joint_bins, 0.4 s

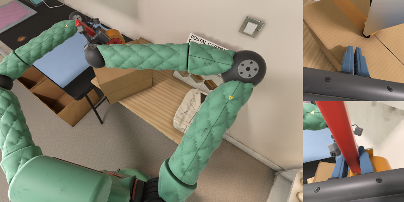R joints 133 28 -103 119 -131 61 59, 723 102 1214, 90 35 -26, 44 -73 53, 22. L joints 103 42 -89 87 -36 76 -64, 818 99 1050, -24 -73 -64, -95 31 0, 5. Torso joints 452. Camera 118 -226 1703, 48 6 -87, 9 -100 -2

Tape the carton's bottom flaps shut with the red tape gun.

132 107 130 128 128 144 135 1 124 127 127 127 128 128 124 0 128
